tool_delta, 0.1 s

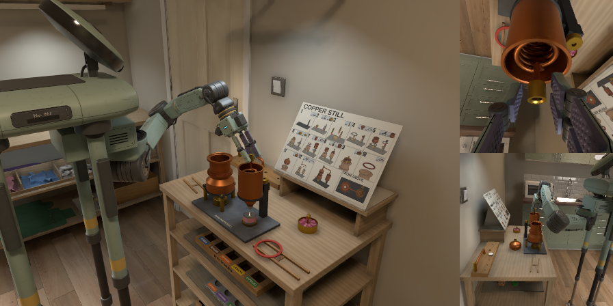R 66 435 1044, 47 81 -35, 60 -1 80, 33. Base. Camera 715, 0 38 93, 100 0 0

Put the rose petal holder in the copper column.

R500500500
